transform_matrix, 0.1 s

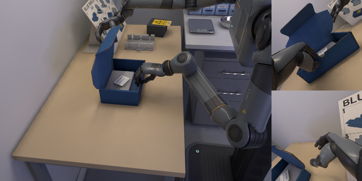R 698 -210 147, -12 86 -50, 99 13 -1, 47, tips 17 15 124, 26 78 124, 6 79 124, -15 79 121. L 478 28 66, 44 -3 -90, -90 5 -44, 0, tips 16 -43 121, 24 -56 125, 6 -55 125, -13 -55 121. Base. Camera 348 865 699, 14 -76 -63, -99 -16 -3
right matrix: -0.058 0.991 -0.122 0.698 0.496 0.134 0.858 -0.210 0.866 -0.011 -0.499 0.147; gripper: 0.047; thumb: 0.017 0.015 0.124; index: 0.026 0.078 0.124; middle: 0.006 0.079 0.124; ring: -0.015 0.079 0.121
left matrix: -0.060 -0.896 0.440 0.478 -0.998 0.053 -0.027 0.028 0.001 -0.441 -0.898 0.066; gripper: 0.000; thumb: 0.016 -0.043 0.121; index: 0.024 -0.056 0.125; middle: 0.006 -0.055 0.125; ring: -0.013 -0.055 0.121
base: 0.000 0.000 0.000

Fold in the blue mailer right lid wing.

right matrix: -0.056 0.991 -0.122 0.700 0.497 0.134 0.858 -0.210 0.866 -0.012 -0.500 0.145; thumb: 0.016 0.015 0.123; index: 0.026 0.079 0.124; ring: -0.016 0.079 0.121
left matrix: -0.057 -0.901 0.430 0.479 -0.998 0.052 -0.023 0.029 -0.002 -0.431 -0.902 0.055; thumb: 0.021 -0.068 0.109; index: 0.023 -0.036 0.116; middle: 0.006 -0.045 0.119; ring: -0.013 -0.049 0.119
